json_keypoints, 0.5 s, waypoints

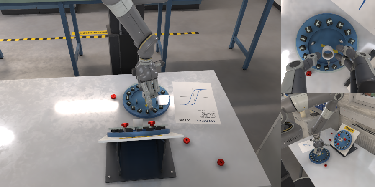R 345 15 807, 4 0 -100, 97 24 4, 45, tips 0 -35 176, 30 33 178, 0 33 178, -30 122 159. Base. Camera 1176 -184 1600, -71 15 -69, 20 98 1
{"arm": {"points": [339.9, 15.6, 926.4, 313.2, 7.3, 805.3, 376.5, 23.0, 807.8], "thumb": [0.0, -35.3, 175.7], "index": [30.3, 33.4, 178.3], "middle": [0.0, 33.3, 178.3], "ring": [-30.3, 122.1, 159.4]}, "base": [0.0, 0.0, 0.000]}

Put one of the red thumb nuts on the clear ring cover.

{"arm": {"points": [336.9, 0.1, 963.5, 306.6, -5.6, 843.2, 370.1, 5.7, 843.9], "thumb": [0.0, -35.1, 175.6], "index": [30.3, 33.5, 178.0], "middle": [0.0, 33.0, 178.3], "ring": [-30.3, 125.5, 156.0]}, "base": [0.1, 0.0, 0.000]}
